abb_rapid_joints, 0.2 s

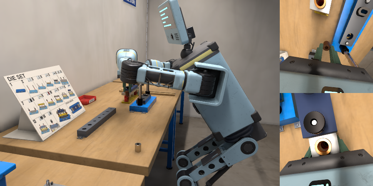R joints 114 73 -81 105 -70 72 -56, 496 -325 18, 5 48 -88, 99 -11 0, 56. L joints 132 10 -82 90 -83 99 -16, 489 -15 114, 0 0 -100, -99 12 0, 23. Torso joints 288. Base. Camera 223 1329 420, 14 -96 -23, -99 -14 2
T_ROB_R: MoveAbsJ [113.9,73.0,-81.1,105.2,-70.0,72.2,-55.6], vmax, fine, tool0;
T_ROB_R: g_MoveTo 55.9;
T_ROB_L: MoveAbsJ [131.7,9.8,-81.9,89.8,-82.8,99.3,-15.6], vmax, fine, tool0;
T_ROB_L: g_MoveTo 22.8;
Set_torso [288.2];
Set_base [0.0,0.0,0.0];

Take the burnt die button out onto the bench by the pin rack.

T_ROB_R: MoveAbsJ [113.9,73.3,-81.0,105.0,-70.0,72.2,-55.5], vmax, fine, tool0;
T_ROB_R: g_MoveTo 46.0;
T_ROB_L: MoveAbsJ [130.5,9.9,-83.1,80.8,-85.6,98.6,-25.2], vmax, fine, tool0;
T_ROB_L: g_MoveTo 14.0;
